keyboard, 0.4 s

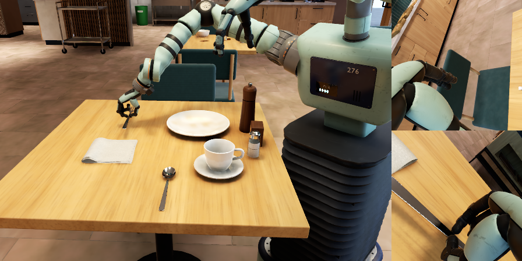R -247 455 1062, 0 100 0, -100 0 1, 0, tips 15 30 91, 16 46 92, 5 38 53. L 79 117 637, 0 100 0, 73 0 68, 81, tips 13 10 103, 18 -89 104, 3 -90 105. Camera 492, 0 43 90, 100 0 0

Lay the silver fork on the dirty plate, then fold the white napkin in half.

R> d10 r16 w1
